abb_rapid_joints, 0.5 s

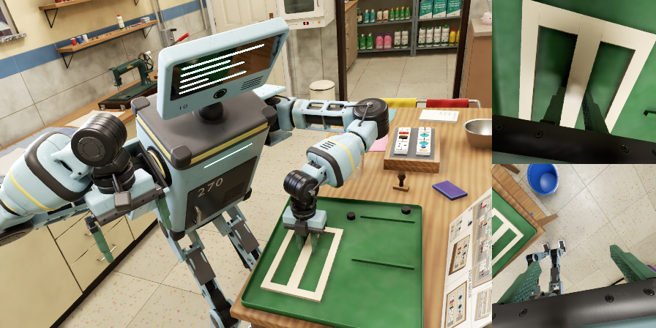R joints 163 68 -96 112 -60 115 -130, 380 -359 337, 0 0 -100, 0 -100 0, 110. L joints 122 25 -106 121 84 -77 33, 381 70 20, 0 1 -100, 90 45 0, 28. Torso joints 367. Base. Camera 972 -484 757, -73 49 -48, 62 77 -16
T_ROB_R: MoveAbsJ [163.4,67.8,-95.8,111.6,-60.4,115.3,-130.3], vmax, fine, tool0;
T_ROB_R: g_MoveTo 110.0;
T_ROB_L: MoveAbsJ [122.3,25.3,-105.6,121.2,84.4,-76.8,32.7], vmax, fine, tool0;
T_ROB_L: g_MoveTo 27.9;
Set_torso [366.9];
Set_base [0.0,0.0,0.0];

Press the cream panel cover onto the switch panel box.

T_ROB_L: MoveAbsJ [126.3,26.4,-101.1,122.5,90.6,-80.3,31.9], vmax, fine, tool0;
T_ROB_L: g_MoveTo 1.2;
Set_base [-0.1,0.0,0.0];
